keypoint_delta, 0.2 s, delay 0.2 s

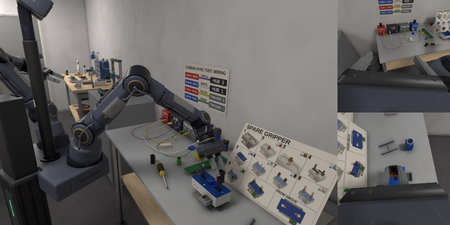R 203 480 741, 31 77 -56, -87 0 -49, 20. L -677 213 1357, 87 43 22, 22 5 -97, 110. Base. Camera 1497, 0 30 95, 100 0 0

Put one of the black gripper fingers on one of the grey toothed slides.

R500510500483500491517500510 L500500500 B500500500
